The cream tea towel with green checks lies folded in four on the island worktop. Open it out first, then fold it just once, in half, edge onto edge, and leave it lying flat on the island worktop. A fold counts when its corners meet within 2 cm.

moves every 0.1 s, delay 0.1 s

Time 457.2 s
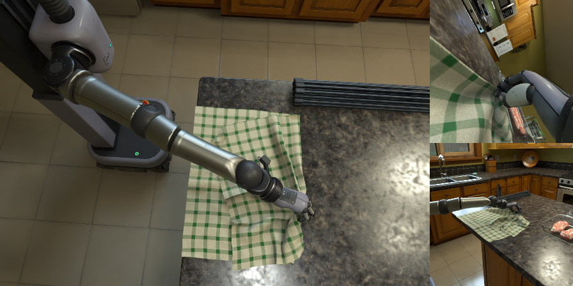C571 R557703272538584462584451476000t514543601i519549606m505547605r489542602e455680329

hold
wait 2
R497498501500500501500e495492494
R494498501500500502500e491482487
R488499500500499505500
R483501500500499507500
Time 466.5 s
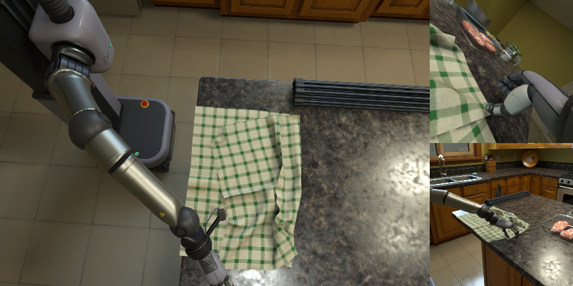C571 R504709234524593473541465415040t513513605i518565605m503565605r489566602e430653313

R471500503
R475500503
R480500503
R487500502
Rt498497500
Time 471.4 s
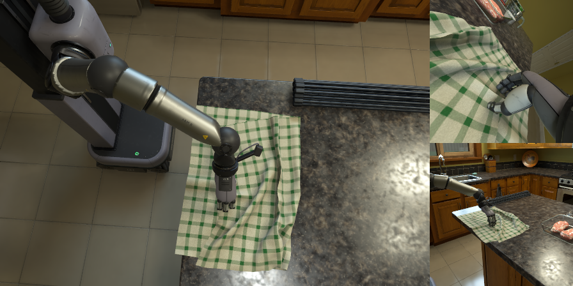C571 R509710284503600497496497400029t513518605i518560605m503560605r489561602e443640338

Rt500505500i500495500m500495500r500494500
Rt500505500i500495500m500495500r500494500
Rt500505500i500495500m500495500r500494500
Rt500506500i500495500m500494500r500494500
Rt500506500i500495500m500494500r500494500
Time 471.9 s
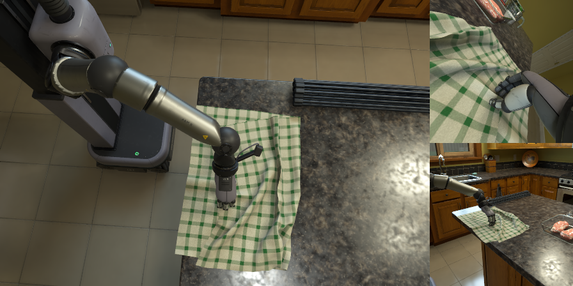C571 R509710284503600497496497400014t513525605i518553605m503552605r489551602e443640338

Rt500506500i500495500m500494500r500494500
Rt500506500i500495500m500494500r500494500
Rt500506500i500495500m500494500r500494500
Rt500507500i500495500m500494500r500494500
Rt500507499i500494499m500493499r500495499
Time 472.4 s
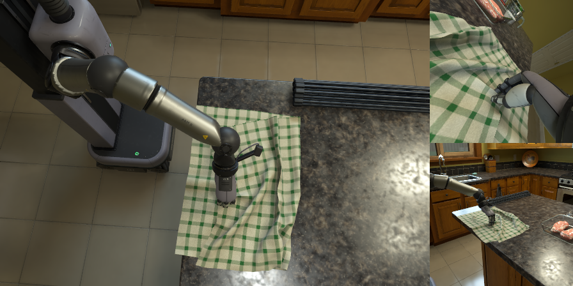C571 R509710284503600497496497400001t513532606i518546606m503544606r489543603e443640338

Rt500509499i500493499
Rt500505498i500493498
Rt500507498i499494498m501496498
Rt502526491i498489495m502491495
Rt505541481i497481491m502487493
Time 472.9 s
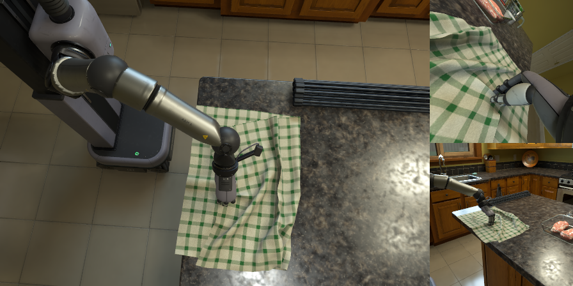C571 R509710284503600497496497400000t513531606i518543606m503543607r489539602e443640338

Rt507550469i497475486m502483490
R500500500
R500500500i497474485
Rt507547469
hold
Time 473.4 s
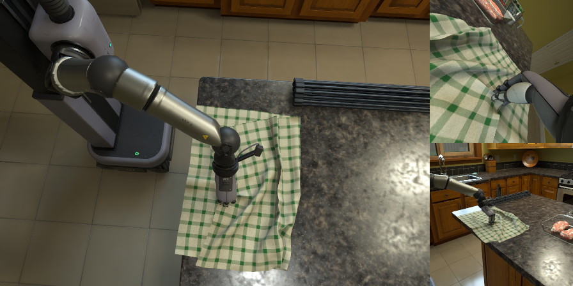C571 R510710284504600497496497400000t514535606i518544606m503543607r489539602e443640338

hold
hold
hold
R499497501
R498493501
R498487501
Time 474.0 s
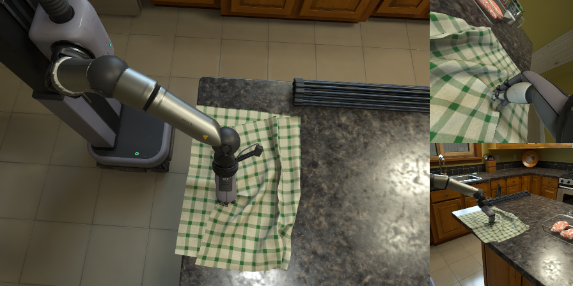C571 R509710284503600497496497400000t514536606i518545606m503542607r489539602e443640338

R496481502
R494478503
R491478503501501501500
R487479503
R483482503500502502500
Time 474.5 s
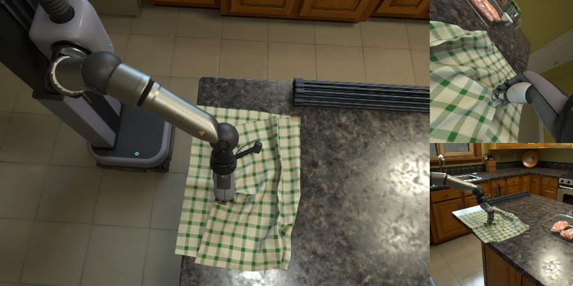C571 R508703285503600497496498400000t514536605i518545606m503542607r489539602e440637339

R480485504500503503500
R478489504500503503500
R477495503500503503500
R476500503500503503500e487490500
R477504503500503503500
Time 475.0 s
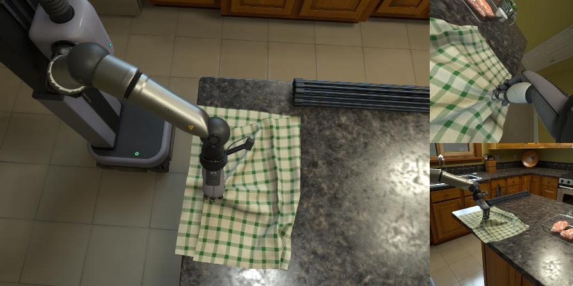C571 R500698286500600498493498400000t514536605i518545606m503541607r489539602e435632341

R478506503
R482506503500502502500
R487504503
hold
hold
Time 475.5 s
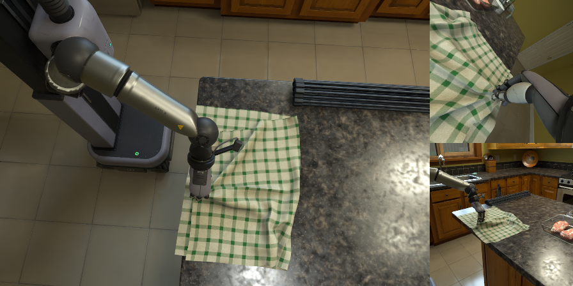C571 R492700286497600498490498401000t514536605i518545606m503541607r489539602e431629341

R498500501
hold
R499499501
hold
R499499501500501500500
R497500502500502500500
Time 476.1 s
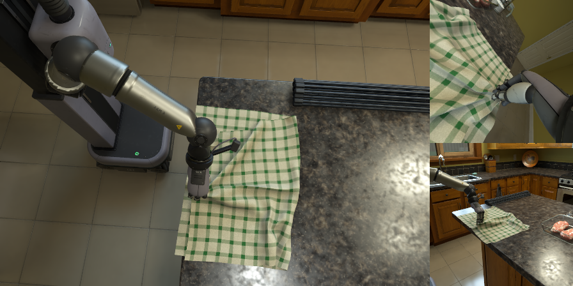C571 R491701287496600498489498401000t514536605i518545606m503541607r489539602e431628341

R495501504500504500500
R491502507500505500500
R489504508500507500500
R488506509500508500500
R488508509499508500500
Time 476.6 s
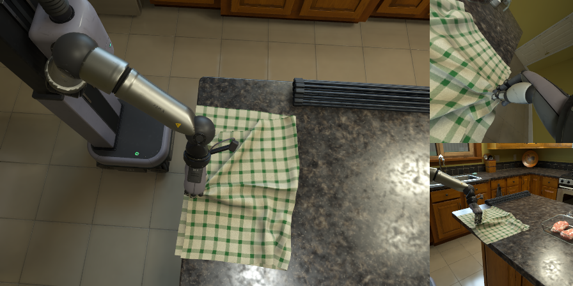C571 R488702288496600498483498402000t514536605i518545606m503541607r489539602e430628343

R490509509499507500500t506545470
R492509508500506501500
R494507507
R496504505500503500500
hold
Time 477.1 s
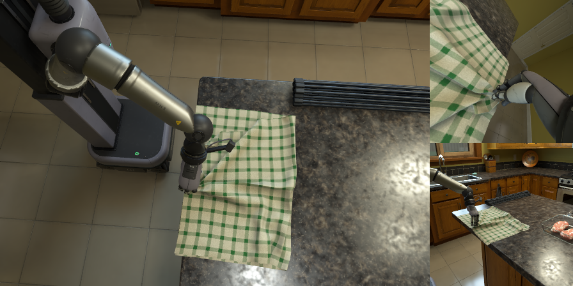C571 R485705291495600499474497403000t514537605i518545606m503542607r489539602e432628345

R498500502
R499500501500500500500
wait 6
R500502500
R501505500
R501506500
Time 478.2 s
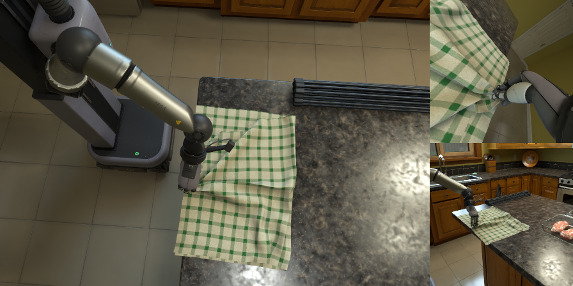C571 R484706292496600499474497404000t514537605i518545606m503542607r489539602e432628346

R501506500t506544471i497473485
Rt503531483i498482491m501493494r500505501
Rt500507496i499501498m500508498r499514502
Rt499484499i500515500m501514499r500521501
Rt499479499i500515499m501517499r500515500
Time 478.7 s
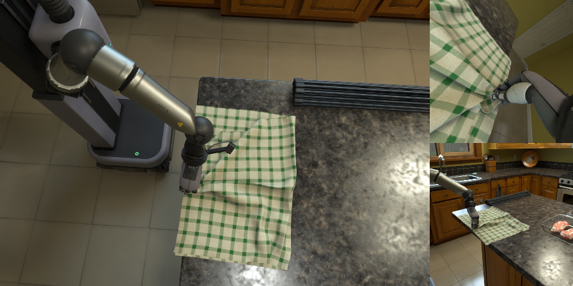C571 R485708291496600499474497404000t513537605i517547606m502544606r489543603e433629346

Rt499476498i500514498m502517499r501508499
Rt500488500i500505499m501508500r501505499
Rt500497500m500502500
hold
hold
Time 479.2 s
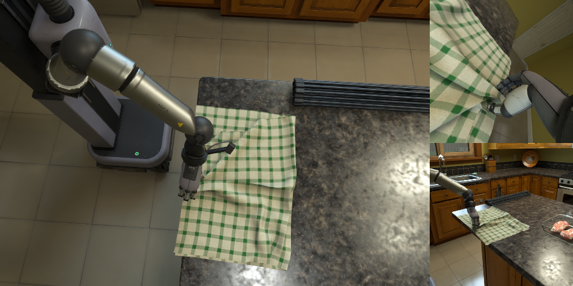C571 R485708291496600499474497404033t513516604i518562605m504562605r489560602e433629346

Ri500499500
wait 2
R500493501
R500486501t500495500i500505500m500505500r500505500e493497498
R500476504e489494500
R501470508500498500500
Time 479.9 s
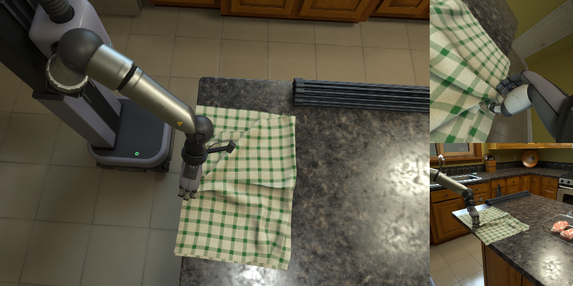C571 R485706291496600499474497404034t513516604i518563605m503563605r490563602e432628346

R504470517500492499500
R506475526500486498500
R508483533500481497500
R510488538500479496500
R510492540500478496500e480488511
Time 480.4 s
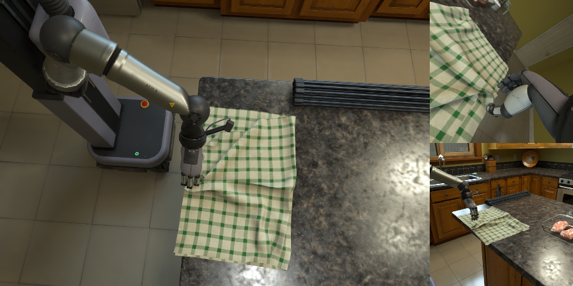C571 R487696300498600498489498401040t513513604i518566605m503566605r490566602e426623349

R511493541500477496500e480489510
R511495540500477497500e483491508
R511498539500478498500e486494507
R512501538500478499500e490496505
R512504537500478499500e492497503
